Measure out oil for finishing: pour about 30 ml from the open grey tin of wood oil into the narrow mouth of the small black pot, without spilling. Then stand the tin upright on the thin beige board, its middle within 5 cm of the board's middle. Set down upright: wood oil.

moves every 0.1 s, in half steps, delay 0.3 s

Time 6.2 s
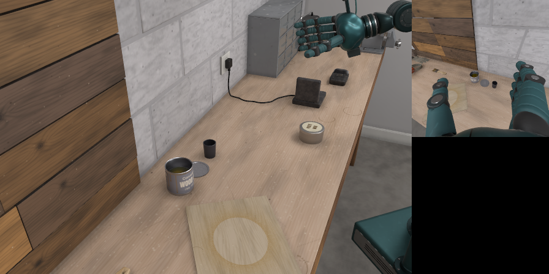C532 R569585505405529506507502600126t500424645i535574647m512574647r488574647l465574647

hold
R493506500t500503500i500496500m500496500r500496500l500496500
R484514498500500497500t500504500i500495500m500495500r500495500l500495500
R469528495499500494500t500504500
R453542493500502490500t500503501i500499500m500499500r500499500l500499500
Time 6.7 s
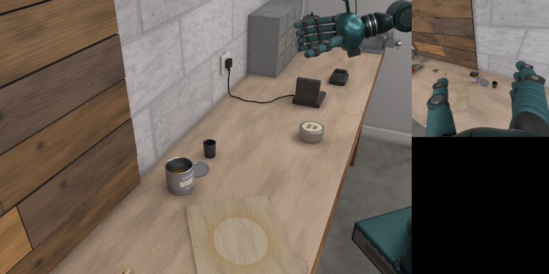C532 R569586505405529506507502600126t500424645i535574647m512574647r488574647l465574647

R434556492499504487500t500512503i500496501m500496501r500496501l500496501
R421568489499504484500t500501500i500500499m500500499r500500499l500500499
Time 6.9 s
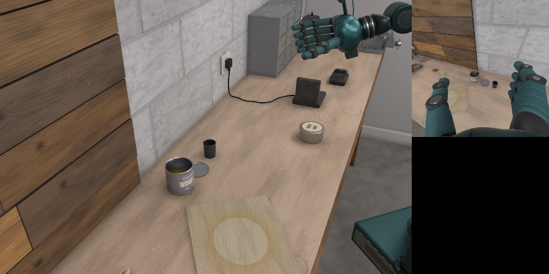C532 R566587505405530506507502600123t500427645i535569647m512569647r488569647l465569647

R415574488499502484500t500505501i500498500m500498500r500498500l500498500
R414574489499502484500t500496498i500502499m500502499r500502499l500502499
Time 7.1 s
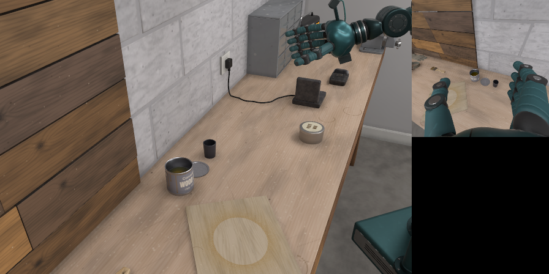C532 R561592504406534507508502600122t500429645i535569647m512569647r488569647l465569647

R414576489499504484500t500497498i500501500m500501500r500501500l500501500
R414574489499504484500
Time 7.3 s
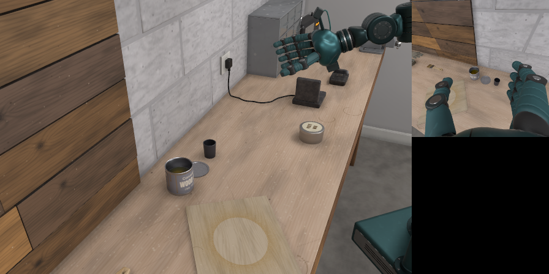C532 R553599503408539508509502600116t500433646i535567647m512567647r488567647l465567647

R412574488499504484500
R414574489499504484500
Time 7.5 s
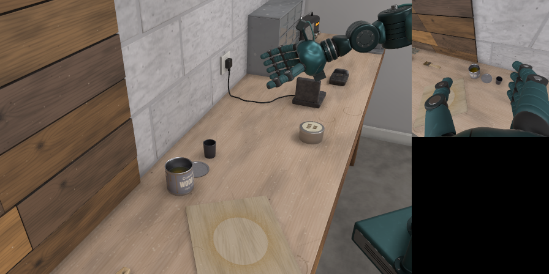C532 R544607502410544508510502600117t500432646i535567647m512567647r488567647l465567647

R412576488499504484500
R412576488499502484500
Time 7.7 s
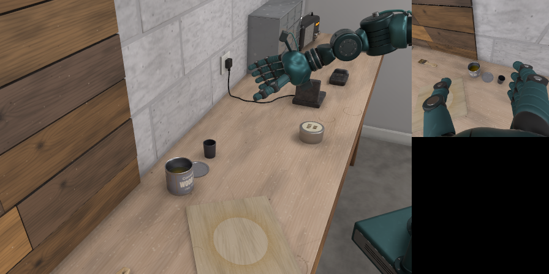C532 R535615501413549509511502599120t500430645i535568647m512568647r488568647l465568647

R412576488499502484500
R412576488497504483500
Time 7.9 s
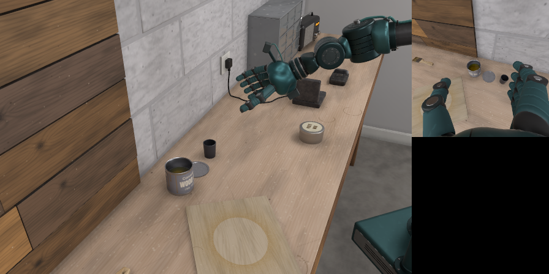C532 R527622500416554510513502599120t500430644i535568647m512568647r488568647l465568647

R414574489499504484500
R414574489499504484500
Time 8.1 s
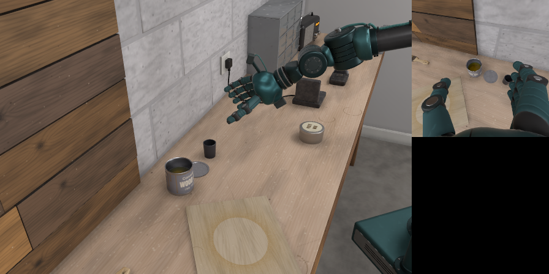C532 R518630499419558510513501599120t500430644i535568647m512568647r488568647l465568647

R414576489499502484500
R417572489498502486500
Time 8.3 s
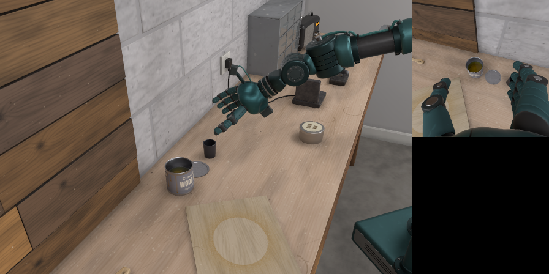C532 R509638498423563511515501599120t500430644i535568647m512568647r488568647l465568647

R425564490499502487500
R439552492500502490500
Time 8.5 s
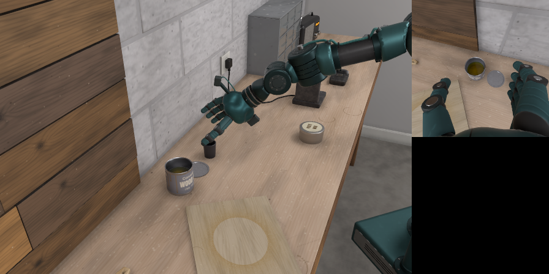C532 R500646496427568511516501599120t500430644i535568647m512568647r488568647l465568647

R459536495500502493500
R475522497
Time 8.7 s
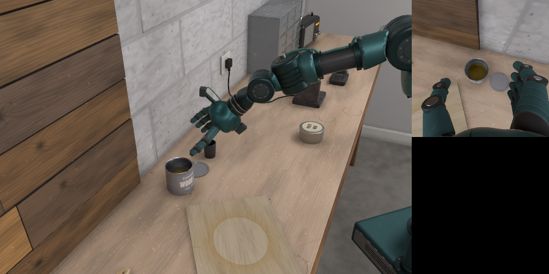C532 R492653495431571511516501599120t500430644i535568647m512568647r488568647l465568647

R487508498
hold
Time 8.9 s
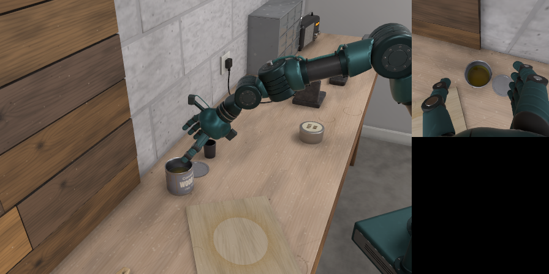C532 R486658495434574511517500599120t500430644i535568647m512568647r488568647l465568647

R500500500
hold
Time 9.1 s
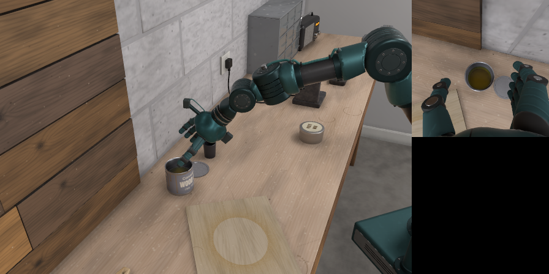C532 R484660494434574512517500599120t500430644i535568647m512568647r488568647l465568647

hold
R497510500t500503500i500498500m500498500r500498500l500498500
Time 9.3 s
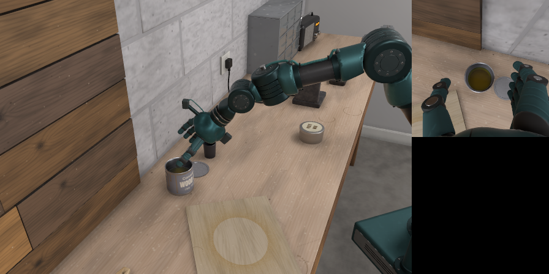C532 R484660494434574512517500599120t500430644i535568647m512568647r488568647l465568647

R494524501t500505500i500495500m500495500r500495500l500495500
R488544499498500499500
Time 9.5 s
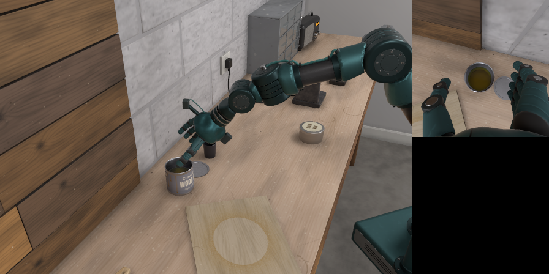C532 R484660494434574512517500599120t500430644i535568647m512568647r488568647l465568647

R486558499t500506501i500499500m500499500r500499500l500499500
R482578501t500499500i500500499m500500499r500500499l500500499
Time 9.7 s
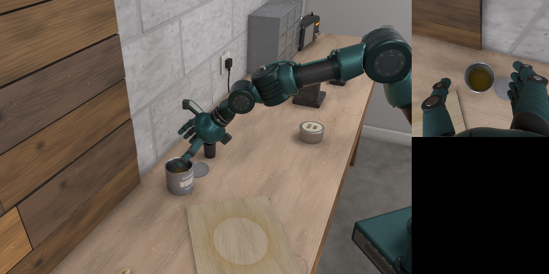C532 R483661494434574512517500599118t500431644i535567647m512567647r488567647l465567647

R483582500t500501500i500497500m500497500r500497500l500497500
R487574501t500502500i500495500m500495500r500495500l500495500
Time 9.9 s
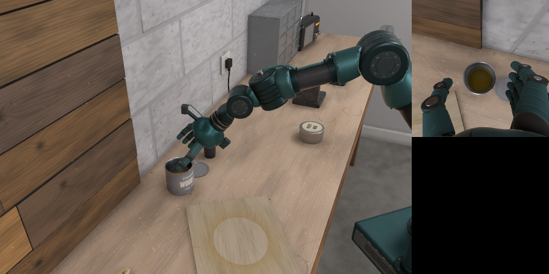C532 R482666494434575511517500598111t500434644i535564647m512564647r488564647l465564647

R492554501t500504499i500495500m500495500r500495500l500495500
R496536502i500495500m500495500r500495500l500495500
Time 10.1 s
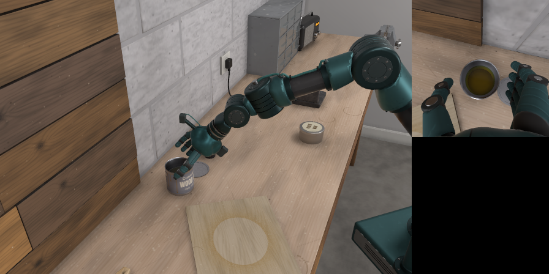C532 R480674495435575511517500599111t500434645i535564647m512564647r488564647l465564647

R497524500t500503500i500495500m500495500r500495500l500495500
Rt500503500i500495500m500495500r500495500l500495500
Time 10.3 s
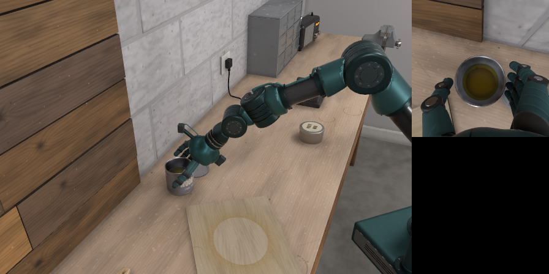C532 R479681495434575511517500599107t500435645i535561647m512561647r488561647l465561647

Rt500503500i500495500m500495500r500495500l500495500
R500500500t500504500i500495500m500495500r500495500l500495500
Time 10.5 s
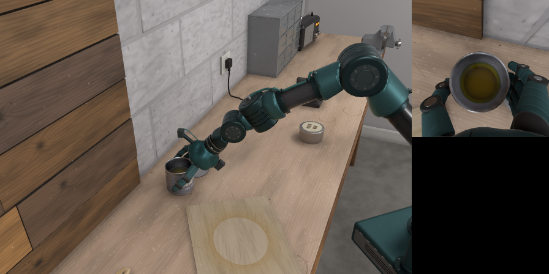C532 R479684495434575511517500599102t500438644i535558647m512558647r488558647l465558647

Rt500504500i500495500m500495500r500495500l500495500
Rt500505500i500495500m500495500r500495500l500495500
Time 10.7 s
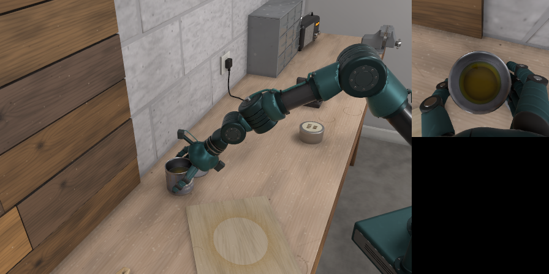C532 R479685495434575511517500599098t500438644i535555646m512555646r488555646l465555646

Rt500505500i500495500m500495500r500495500l500495500
Rt500505500i500495500m500495500r500495500l500495500
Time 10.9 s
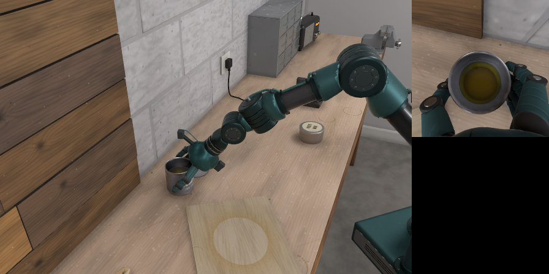C532 R479685495434575511517500599094t500440645i535552646m512552646r488552646l465552646

Rt500505500i500495500m500499500r500495500l500495500
Rt500506500i500495500r500500501l500495500
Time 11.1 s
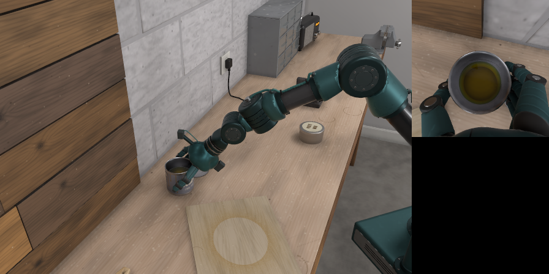C532 R479685495434575511517500599089t500442644i535549646m512549646r488549646l465549646

Rt500503500i500495500r500501500l500495500
Rt500501500i500495500l500495500
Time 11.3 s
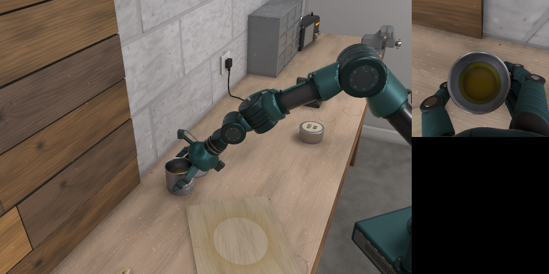C532 R479685495434575511517500598085t500444644i535547646m512548646r488547646l465547646

Ri500495500l500495500
Ri500499500l500495500
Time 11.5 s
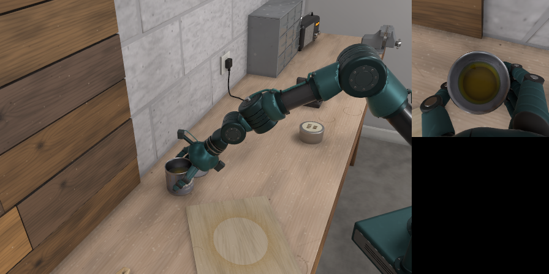C532 R479685495434575511517500599084t500446644i535544646m512548646r488548647l465544646

Rt500509500i500498500m500498500r500498500l500499500
Rt500521499i500494500m500493500r500494500l500495500
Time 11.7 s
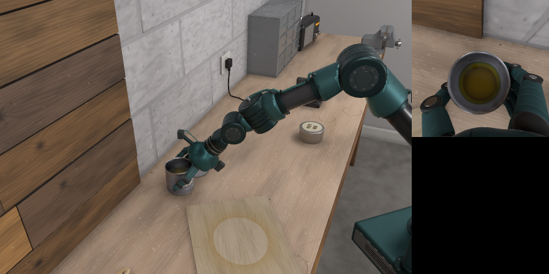C532 R479685495434575511517500598084t500446644i535542646m512548646r488548647l465541646

Rt500532497i500489499m500489500r500489500l500490499
Rt500534496i500487499m500487500r500487500l500487499
